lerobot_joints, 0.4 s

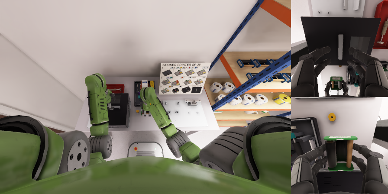R joints -30 -16 44 78 130 135 -21, 399 -13 90, 0 0 -100, -100 -2 0, 61, tips 18 -38 146, 18 39 146, -18 38 146, -18 -39 146. L joints 9 -37 79 72 118 151 -72, 409 253 187, 0 0 -100, 100 0 0, 46, tips 18 31 147, 18 -31 147, -18 -31 146, -18 31 147. Torso joints 847. Base. Head 0 60. Camera 99 1 827, 50 0 -87, 0 -100 0
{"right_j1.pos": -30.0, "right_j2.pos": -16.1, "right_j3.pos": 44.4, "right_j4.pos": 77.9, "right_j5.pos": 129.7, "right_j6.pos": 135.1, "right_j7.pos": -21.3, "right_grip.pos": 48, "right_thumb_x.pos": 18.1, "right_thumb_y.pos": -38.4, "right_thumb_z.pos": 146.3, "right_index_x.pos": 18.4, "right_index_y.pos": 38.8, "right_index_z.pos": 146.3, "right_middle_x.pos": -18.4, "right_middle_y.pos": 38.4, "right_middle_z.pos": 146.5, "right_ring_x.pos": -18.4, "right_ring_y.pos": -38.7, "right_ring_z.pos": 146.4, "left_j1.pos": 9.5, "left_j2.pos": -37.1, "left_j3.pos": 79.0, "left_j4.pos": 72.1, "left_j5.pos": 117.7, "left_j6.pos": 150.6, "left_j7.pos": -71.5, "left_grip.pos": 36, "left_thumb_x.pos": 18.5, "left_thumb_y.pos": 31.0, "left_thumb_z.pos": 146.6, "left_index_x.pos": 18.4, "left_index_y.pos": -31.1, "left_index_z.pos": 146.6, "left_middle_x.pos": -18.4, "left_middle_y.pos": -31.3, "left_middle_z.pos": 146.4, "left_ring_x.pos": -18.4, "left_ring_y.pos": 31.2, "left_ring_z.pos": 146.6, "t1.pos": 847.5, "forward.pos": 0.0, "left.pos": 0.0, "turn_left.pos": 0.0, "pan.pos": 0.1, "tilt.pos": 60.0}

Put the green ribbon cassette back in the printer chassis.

{"right_j1.pos": -26.7, "right_j2.pos": -3.6, "right_j3.pos": 42.8, "right_j4.pos": 67.3, "right_j5.pos": 129.7, "right_j6.pos": 134.9, "right_j7.pos": -25.5, "right_grip.pos": 37, "right_thumb_x.pos": 18.1, "right_thumb_y.pos": -19.3, "right_thumb_z.pos": 142.5, "right_index_x.pos": 18.4, "right_index_y.pos": 11.3, "right_index_z.pos": 139.6, "right_middle_x.pos": -18.4, "right_middle_y.pos": 10.9, "right_middle_z.pos": 139.7, "right_ring_x.pos": -18.4, "right_ring_y.pos": -10.7, "right_ring_z.pos": 139.7, "left_j1.pos": 9.5, "left_j2.pos": -37.1, "left_j3.pos": 79.0, "left_j4.pos": 72.1, "left_j5.pos": 117.7, "left_j6.pos": 150.6, "left_j7.pos": -71.6, "left_grip.pos": 37, "left_thumb_x.pos": 18.5, "left_thumb_y.pos": 30.3, "left_thumb_z.pos": 146.5, "left_index_x.pos": 18.4, "left_index_y.pos": -30.6, "left_index_z.pos": 146.0, "left_middle_x.pos": -18.4, "left_middle_y.pos": -31.6, "left_middle_z.pos": 146.4, "left_ring_x.pos": -18.4, "left_ring_y.pos": 31.6, "left_ring_z.pos": 146.5, "t1.pos": 847.5, "forward.pos": -0.1, "left.pos": 0.1, "turn_left.pos": 0.0, "pan.pos": 0.1, "tilt.pos": 60.0}
